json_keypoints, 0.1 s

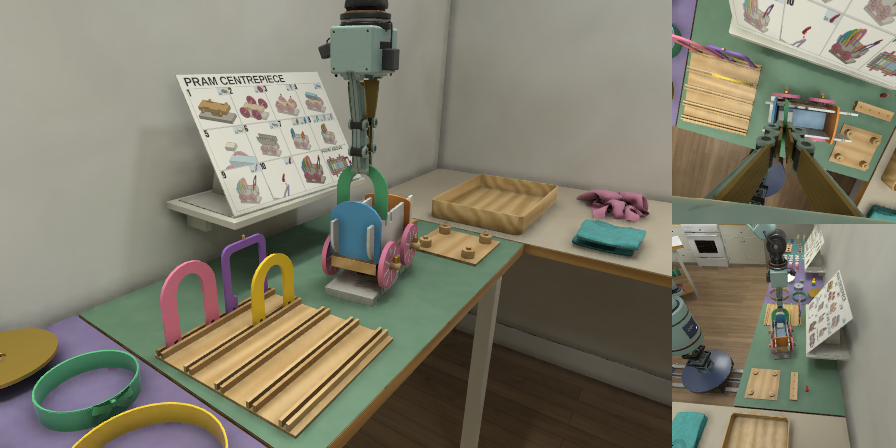R 785 10 278, 0 -1 -100, 17 -99 1, 5. Base. Camera 302 731 462, 57 -75 -34, -80 -61 0
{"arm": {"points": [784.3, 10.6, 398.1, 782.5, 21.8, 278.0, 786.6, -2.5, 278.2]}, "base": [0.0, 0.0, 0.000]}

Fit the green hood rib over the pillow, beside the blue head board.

{"arm": {"points": [783.6, 11.1, 392.1, 782.9, 19.5, 272.0, 786.2, -0.2, 272.2]}, "base": [-0.1, 0.0, 0.000]}
